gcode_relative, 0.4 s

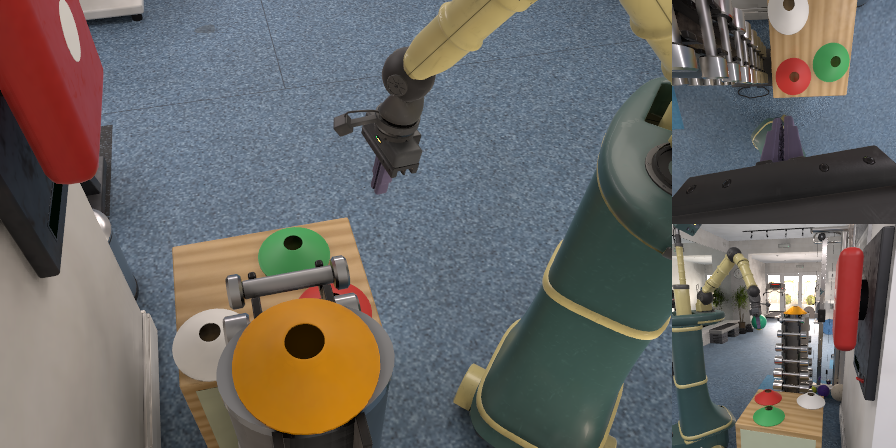R 286 -433 1116, 8 -11 -99, -56 -83 4, 4. Camera 921 -116 1840, -55 -35 -76, -54 84 0

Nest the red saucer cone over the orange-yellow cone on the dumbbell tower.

G91 G1 X1.7 Y-23.7 Z-88.7 A-1.3 B-2.9 C-11.1 S6.8
